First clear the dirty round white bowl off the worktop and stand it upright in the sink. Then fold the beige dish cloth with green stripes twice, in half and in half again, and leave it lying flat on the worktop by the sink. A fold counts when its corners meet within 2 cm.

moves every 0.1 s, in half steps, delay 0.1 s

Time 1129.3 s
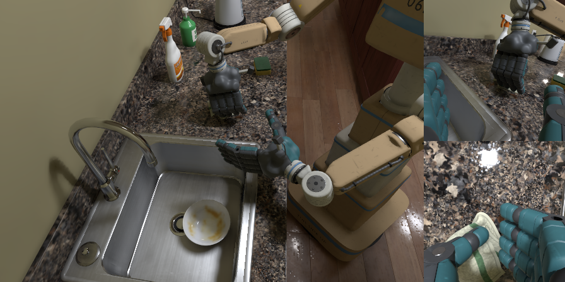C551 R504686445524597492483496402019t500476680i543520683m514520683r486520683l457520683e558631495 L515666391443511581578477558156t500597680i543407683m514407683r486407683l457407683e624622364

R509502502501516499500t500486500i500506500m500506500r500506500l500513499
R510504504501514499500t500489500i500503500m500503500r500503500l500511499
R509504502501512499500t500487500i500505500m500505500r500505500l500513499
R507502501501510499500l500512500
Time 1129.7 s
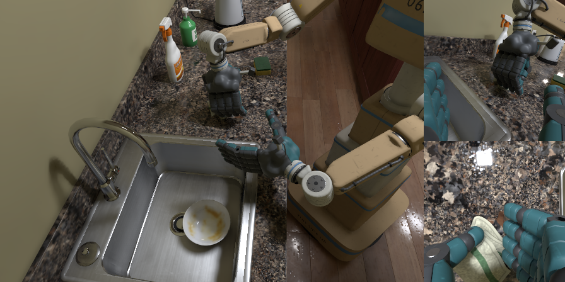C551 R505686445523597490472497404034t500467680i543526683m514526683r486526683l457526683e559632497 L515666391443511581578477558156t500597680i543407683m514407683r486407683l457407683e624622364

Rt500494500i500501500m500501500r500501500l500507500
Rt500505499i500498500m500498500r500498500l500499500
Rt500514498i500495500m500495500r500495500l500495500
Rt500522495i500492499m500492499r500492499l500492499
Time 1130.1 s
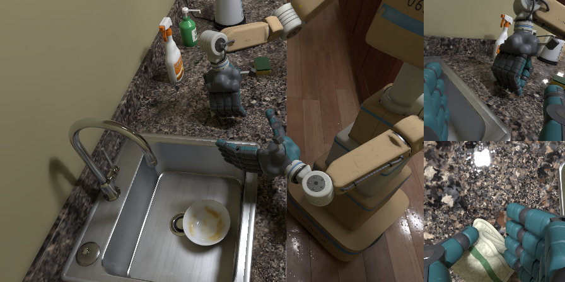C551 R505686445522597490469497405042t500461680i543529683m514529683r486529683l457529683e560632497 L515666391443511581578477558156t500597680i543407683m514407683r486407683l457407683e624622364

R506502503t500521494i500492498m500492498r500492498l500493498
Rt500513497i500495499m500495499r500495499l500495499
R506500503t500504500
Rt500497502i500500501m500500501r500500501l500500501
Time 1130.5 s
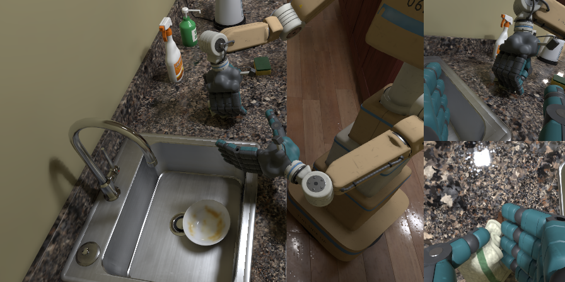C551 R505686445522597490469497405015t500481676i543521681m514521681r486521681l457521681e560632497 L515666391443511581578477558156t500597680i543407683m514407683r486407683l457407683e624622364

Rt500495503
R506496503t500494502i500501501m500501501r500501501l500501501
R506492503t500492502i500505501m500504501r500504501l500505501
R506486500t500491502i500507501m500507501r500507501l500507501
